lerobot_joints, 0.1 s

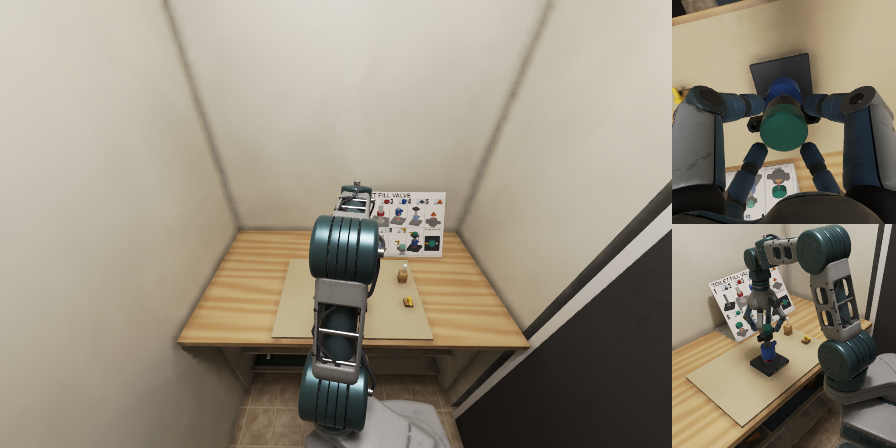R joints -47 66 14 99 0 68 -42, 527 -2 190, -1 0 -100, 92 39 0, 63, tips 0 -41 157, 41 0 157, 0 41 157, -41 0 157. Torso joints 590. Base. Camera 26 147 756, 79 -15 -60, -18 -98 0
{"j1.pos": -46.6, "j2.pos": 65.9, "j3.pos": 13.5, "j4.pos": 98.9, "j5.pos": -0.1, "j6.pos": 67.9, "j7.pos": -41.9, "grip.pos": 39, "thumb_x.pos": 0.0, "thumb_y.pos": -41.0, "thumb_z.pos": 156.8, "index_x.pos": 40.7, "index_y.pos": 0.0, "index_z.pos": 157.0, "middle_x.pos": 0.0, "middle_y.pos": 40.7, "middle_z.pos": 157.3, "ring_x.pos": -40.9, "ring_y.pos": 0.0, "ring_z.pos": 156.9, "t1.pos": 589.6, "forward.pos": 0.0, "left.pos": 0.0, "turn_left.pos": 0.0}

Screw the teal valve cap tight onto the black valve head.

{"j1.pos": -47.6, "j2.pos": 66.8, "j3.pos": 13.9, "j4.pos": 97.9, "j5.pos": 0.4, "j6.pos": 68.5, "j7.pos": -64.3, "grip.pos": 39, "thumb_x.pos": 0.0, "thumb_y.pos": -40.5, "thumb_z.pos": 156.8, "index_x.pos": 41.1, "index_y.pos": 0.0, "index_z.pos": 157.0, "middle_x.pos": 0.0, "middle_y.pos": 40.6, "middle_z.pos": 157.2, "ring_x.pos": -41.0, "ring_y.pos": 0.0, "ring_z.pos": 156.8, "t1.pos": 588.0, "forward.pos": 0.1, "left.pos": 0.0, "turn_left.pos": 0.0}
